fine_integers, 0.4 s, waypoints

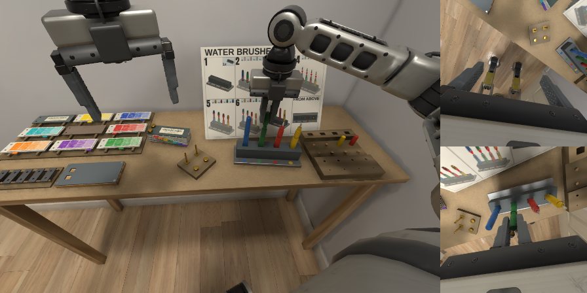R 429 -312 158, 0 0 -100, -47 -88 0, 14. L 403 -15 292, 0 0 -100, 0 -100 0, 110. Camera 114 -33 448, 65 -29 -71, -41 -91 0
42922,-31246,15801,-30449,7605,-19,1354,40306,-1537,29221,31414,16,-2,11000

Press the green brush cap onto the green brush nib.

42921,-31244,14687,-30450,7602,-15,50,40301,-1561,29222,31414,28,-1,11000
